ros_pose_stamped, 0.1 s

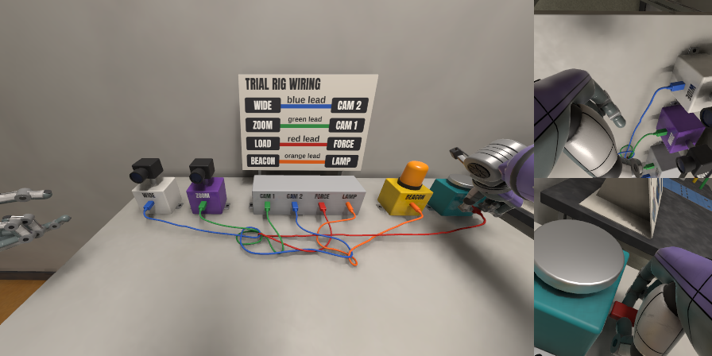R 594 -587 40, 19 -1 -98, -4 -100 0, 4, tips 16 34 106, 18 59 108, 6 45 63, -10 43 56. L 443 393 178, 60 -80 -3, 0 -3 100, 26, tips 15 -19 124, 15 -76 125, 6 -44 74, -10 -40 66. Base. Camera 201 0 393, 85 1 -52, 1 -100 0
right_pose: {position: {x: 0.5938, y: -0.5873, z: 0.0397}, orientation: {x: 0.995, y: -0.018, z: 0.098, w: 0.003}}
right_gripper: {position: 0.0035}
right_thumb: {thumb_x: 0.0158, thumb_y: 0.0337, thumb_z: 0.1061}
right_index: {index_x: 0.0182, index_y: 0.0592, index_z: 0.1078}
right_middle: {middle_x: 0.0060, middle_y: 0.0453, middle_z: 0.0626}
right_ring: {ring_x: -0.0104, ring_y: 0.0433, ring_z: 0.0557}
left_pose: {position: {x: 0.4433, y: 0.3935, z: 0.1778}, orientation: {x: 0.682, y: 0.219, z: 0.228, w: 0.660}}
left_gripper: {position: 0.0262}
left_thumb: {thumb_x: 0.0150, thumb_y: -0.0185, thumb_z: 0.1241}
left_index: {index_x: 0.0152, index_y: -0.0757, index_z: 0.1254}
left_middle: {middle_x: 0.0059, middle_y: -0.0437, middle_z: 0.0743}
left_ring: {ring_x: -0.0099, ring_y: -0.0403, ring_z: 0.0657}
base: {forward: 0.0000, left: 0.0000, turn_left: 0.000}

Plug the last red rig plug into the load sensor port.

right_pose: {position: {x: 0.6050, y: -0.5827, z: 0.0407}, orientation: {x: 0.995, y: -0.013, z: 0.101, w: 0.002}}
right_gripper: {position: 0.0000}
right_thumb: {thumb_x: 0.0206, thumb_y: 0.0535, thumb_z: 0.0950}
right_index: {index_x: 0.0231, index_y: 0.0381, index_z: 0.0940}
right_middle: {middle_x: 0.0060, middle_y: 0.0453, middle_z: 0.0625}
right_ring: {ring_x: -0.0103, ring_y: 0.0433, ring_z: 0.0556}
left_pose: {position: {x: 0.4448, y: 0.3938, z: 0.1770}, orientation: {x: 0.682, y: 0.220, z: 0.227, w: 0.660}}
left_gripper: {position: 0.0259}
left_thumb: {thumb_x: 0.0151, thumb_y: -0.0184, thumb_z: 0.1241}
left_index: {index_x: 0.0152, index_y: -0.0750, index_z: 0.1254}
left_middle: {middle_x: 0.0059, middle_y: -0.0439, middle_z: 0.0746}
left_ring: {ring_x: -0.0099, ring_y: -0.0401, ring_z: 0.0656}
base: {forward: 0.0002, left: 0.0000, turn_left: 0.001}
